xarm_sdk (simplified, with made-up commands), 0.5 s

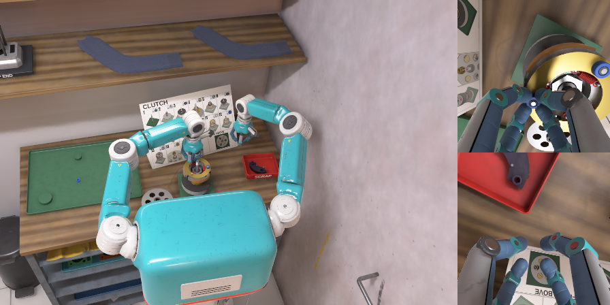R 576 -269 127, 0 1 -100, 34 94 1, 24, tips 0 -19 123, 19 0 123, 0 19 123, -19 0 123. L 476 -34 156, 0 0 -100, -39 -92 0, 11, tips 0 12 122, 12 0 122, 0 -13 122, -12 0 122. Base. Camera -672 176 1555, 63 -20 -75, -21 -97 9
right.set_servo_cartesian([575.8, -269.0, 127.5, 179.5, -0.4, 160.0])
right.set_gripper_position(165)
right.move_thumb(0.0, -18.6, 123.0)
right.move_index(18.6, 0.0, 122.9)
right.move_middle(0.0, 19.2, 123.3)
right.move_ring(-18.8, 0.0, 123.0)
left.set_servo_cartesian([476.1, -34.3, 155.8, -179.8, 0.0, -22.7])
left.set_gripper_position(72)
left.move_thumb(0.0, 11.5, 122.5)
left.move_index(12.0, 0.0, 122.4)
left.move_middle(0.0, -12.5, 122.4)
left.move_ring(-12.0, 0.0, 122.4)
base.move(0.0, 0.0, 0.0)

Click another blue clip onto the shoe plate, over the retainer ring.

right.set_servo_cartesian([575.8, -269.0, 127.4, 179.5, -0.3, 160.0])
right.set_gripper_position(166)
right.move_thumb(0.0, -18.5, 122.9)
right.move_index(17.9, 0.0, 122.9)
right.move_middle(0.0, 18.9, 123.2)
right.move_ring(-18.7, 0.0, 123.0)
left.set_servo_cartesian([476.4, -32.8, 173.4, -179.8, 0.0, -22.7])
left.set_gripper_position(142)
left.move_thumb(0.0, 17.2, 121.8)
left.move_index(17.0, 0.0, 122.6)
left.move_middle(0.0, -17.3, 121.8)
left.move_ring(-16.7, 0.0, 121.8)
base.move(-0.1, 0.0, 0.0)
